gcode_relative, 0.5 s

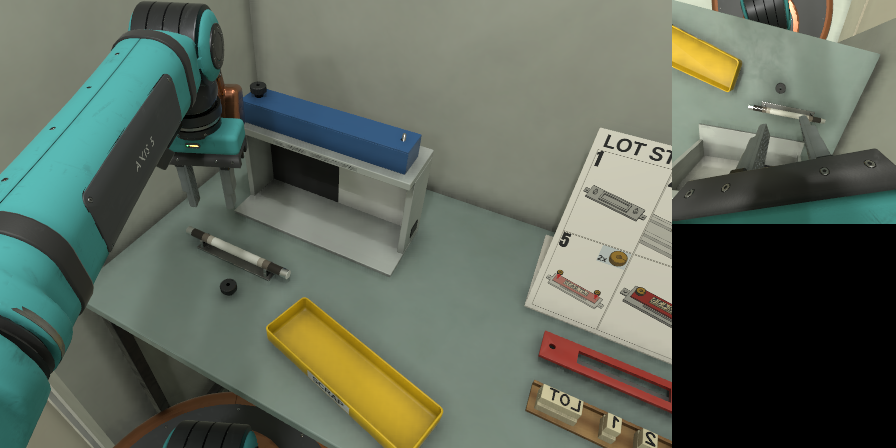R 301 72 192, 1 1 -100, -29 96 0, 42. Camera -112 -262 627, 68 24 -69, 34 -94 2

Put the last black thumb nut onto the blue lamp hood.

G91 G1 X-7.7 Y-3.5 Z-33.1 A0.0 B0.0 C18.5 S42.2
